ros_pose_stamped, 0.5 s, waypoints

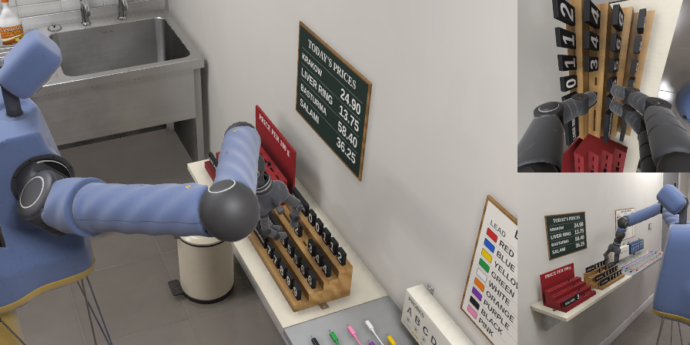R 678 -335 162, 42 -3 -91, -91 8 -42, 22, tips 0 -23 177, 15 21 178, -15 21 178. Base. Camera -111 -1680 1449, 38 72 -58, 89 -46 1
pose: {position: {x: 0.6776, y: -0.3354, z: 0.1619}, orientation: {x: -0.662, y: 0.718, z: -0.154, w: 0.147}}
gripper: {position: 0.0222}
thumb: {thumb_x: 0.0000, thumb_y: -0.0234, thumb_z: 0.1769}
index: {index_x: 0.0152, index_y: 0.0210, index_z: 0.1780}
middle: {middle_x: -0.0152, middle_y: 0.0215, middle_z: 0.1782}
base: {forward: 0.0000, left: 0.0000, turn_left: 0.000}

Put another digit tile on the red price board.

pose: {position: {x: 0.6803, y: -0.4312, z: 0.1413}, orientation: {x: -0.661, y: 0.719, z: -0.157, w: 0.145}}
gripper: {position: 0.0225}
thumb: {thumb_x: 0.0000, thumb_y: -0.0232, thumb_z: 0.1769}
index: {index_x: 0.0152, index_y: 0.0209, index_z: 0.1781}
middle: {middle_x: -0.0152, middle_y: 0.0213, middle_z: 0.1783}
base: {forward: -0.0001, left: 0.0001, turn_left: 0.000}
